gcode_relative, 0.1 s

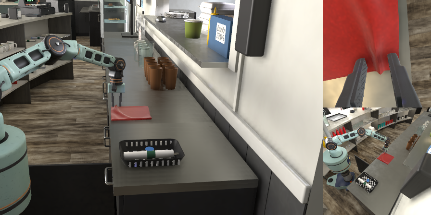R 755 11 6, -8 -9 -99, -72 70 0, 27. Camera -526 -1164 642, 77 53 -34, 58 -81 4

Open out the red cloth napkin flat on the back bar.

G91 G1 X-0.1 Y0.0 Z-1.4 A0.0 B0.0 C0.0 S0.0
